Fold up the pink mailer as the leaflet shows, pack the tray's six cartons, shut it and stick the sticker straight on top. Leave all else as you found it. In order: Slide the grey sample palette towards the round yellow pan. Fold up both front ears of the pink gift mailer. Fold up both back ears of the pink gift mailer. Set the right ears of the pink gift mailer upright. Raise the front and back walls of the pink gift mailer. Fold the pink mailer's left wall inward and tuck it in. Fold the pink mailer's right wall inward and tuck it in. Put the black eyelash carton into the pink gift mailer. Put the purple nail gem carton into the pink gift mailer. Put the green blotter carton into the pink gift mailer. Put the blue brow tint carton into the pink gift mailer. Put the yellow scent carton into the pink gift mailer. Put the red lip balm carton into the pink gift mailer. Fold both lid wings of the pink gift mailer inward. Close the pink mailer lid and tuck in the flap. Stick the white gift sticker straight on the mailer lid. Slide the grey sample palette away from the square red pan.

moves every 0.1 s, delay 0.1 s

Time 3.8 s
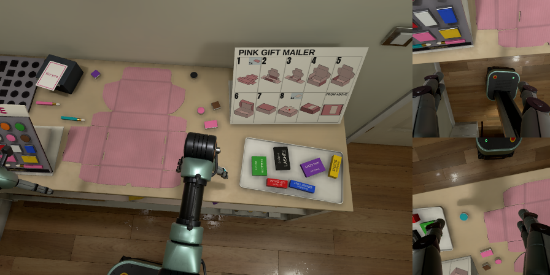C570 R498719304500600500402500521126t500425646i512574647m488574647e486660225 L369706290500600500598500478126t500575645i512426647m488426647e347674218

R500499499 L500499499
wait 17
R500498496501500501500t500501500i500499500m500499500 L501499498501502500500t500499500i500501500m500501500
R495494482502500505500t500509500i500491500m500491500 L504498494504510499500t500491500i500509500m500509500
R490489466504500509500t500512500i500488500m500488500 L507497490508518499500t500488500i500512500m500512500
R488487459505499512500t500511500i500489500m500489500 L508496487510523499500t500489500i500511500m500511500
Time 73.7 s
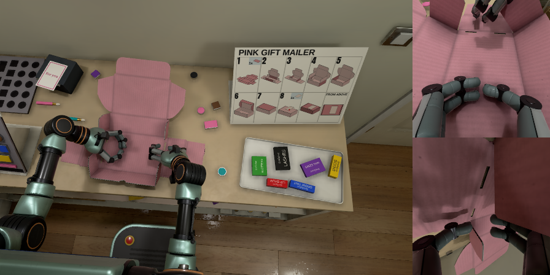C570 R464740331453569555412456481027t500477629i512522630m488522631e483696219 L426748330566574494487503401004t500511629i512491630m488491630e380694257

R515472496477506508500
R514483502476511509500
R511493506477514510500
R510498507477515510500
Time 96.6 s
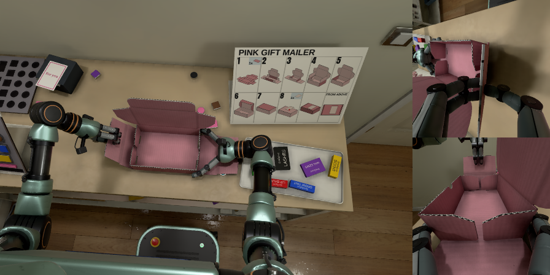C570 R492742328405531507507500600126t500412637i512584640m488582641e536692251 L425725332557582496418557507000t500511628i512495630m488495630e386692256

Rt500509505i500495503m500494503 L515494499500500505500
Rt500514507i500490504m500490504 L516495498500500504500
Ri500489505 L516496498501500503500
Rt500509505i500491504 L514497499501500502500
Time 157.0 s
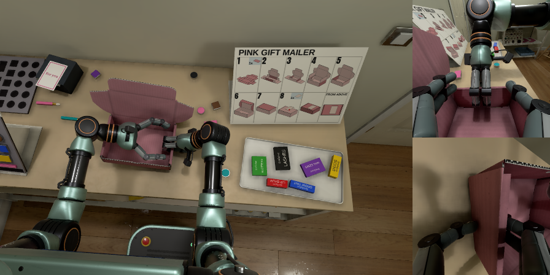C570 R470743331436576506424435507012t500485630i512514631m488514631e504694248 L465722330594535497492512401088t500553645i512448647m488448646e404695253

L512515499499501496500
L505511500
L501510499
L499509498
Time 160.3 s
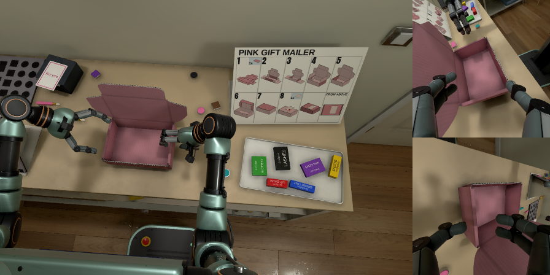C570 R475723328438579505422438508045t500469630i512530630m488530630e504694247 L415710330568573494457534417088t500553646i512448647m488448646e367689258

R512492489 L484504491518524506500
R512492489500500498500 L484505490518525506500
R512492490500500498500 L485505490518525506500
R512492490499499498500 L485504491518525506500
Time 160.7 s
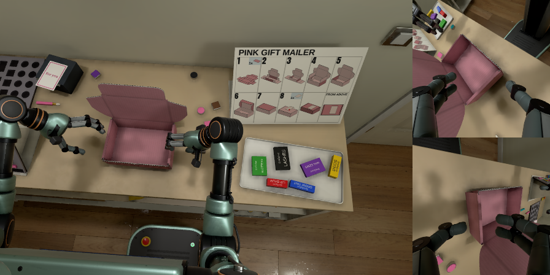C570 R480719323441580506420440508045t500469630i512530630m488530630e508695244 L407712327559580491428548450088t500553646i512448647m488448646e364688257

R512492490499499498500 L485503491518524505500
R512491490500500498500 L484503490518524505500
R511491490500500498500 L485504490517524505500
R507494493 L491502494511515504500
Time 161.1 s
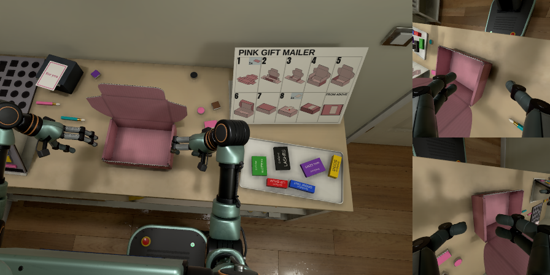C570 R485716319443582505418443508045t500469630i512530630m488530630e513696242 L400715324550586494413550493088t500553646i512448647m488448646e358687252

hold
hold
hold
hold
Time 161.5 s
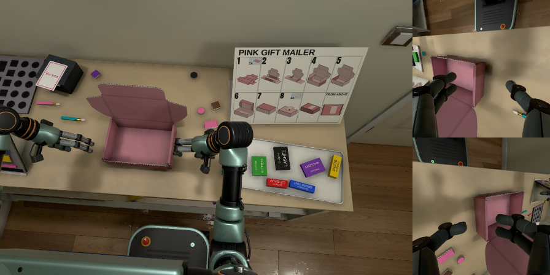C570 R487715318444583504418444508045t500469630i512530630m488530630e514696241 L398715323546589496412546509088t500553646i512448647m488448646e356686251

hold
hold
L501498498
hold
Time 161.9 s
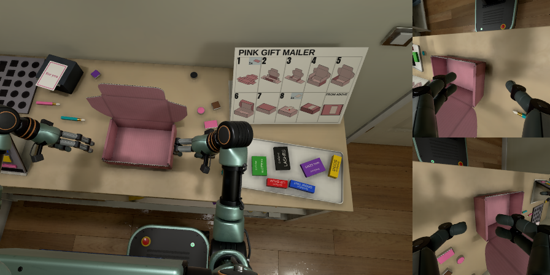C570 R487715318444583504418444508045t500469630i512530630m488530630e514696241 L398715323546589496412547509088t500553646i512448647m488448646e356686251

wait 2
Lt500501500i500499501m500499501
Lt500507501i500493501m500493501
Lt500513501i500486501m500490502
Lt500516500i500485500m500483500
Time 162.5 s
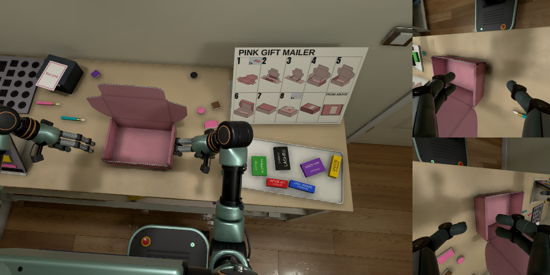C570 R487715318444583504418444508045t500469630i512530630m488530630e514696241 L398715323546589496412547509096t500557647i512444647m488444647e356686250

Lt500514499i500485499m500488500
Lm500489499
Lt500505499
hold
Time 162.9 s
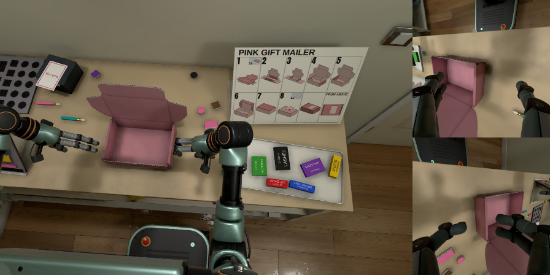C570 R487715318444583504418444508045t500469630i512530630m488530630e514696241 L398715323546589496412547509126t500573646i512427647m488428647e356686250

hold
Rt500499502i500501502m500502502
Rt500490510i500511510m500511510
Rt500478515i500527516m500527516
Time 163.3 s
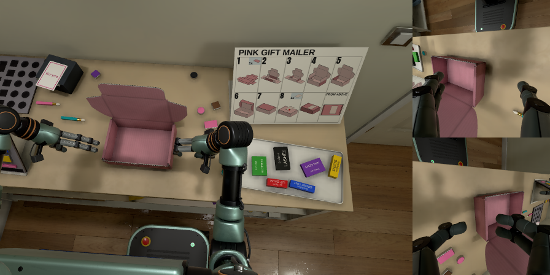C570 R487715318444583504418444508046t500468631i512531632m488531632e514696241 L398715323546589496412547509126t500575645i512426647m488426647e356686250

Rt500465514i500533514m500533514
Rt500467507i500528507m500528507
Rt500479501
Rt500490498i500509499m500509499
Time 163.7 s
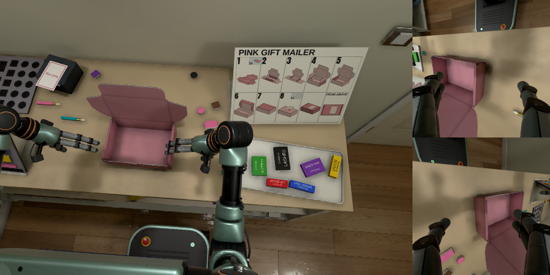C570 R487715318444583504418444508120t500430647i512567647m488567648e514696241 L398715323546589496412547509126t500575645i512426647m488426647e356686250

Rt500497499i500505499m500505499
hold
R510499500497506499500t500508500i500491500m500492500
R528497501491517498500t500512500i500488500m500488500
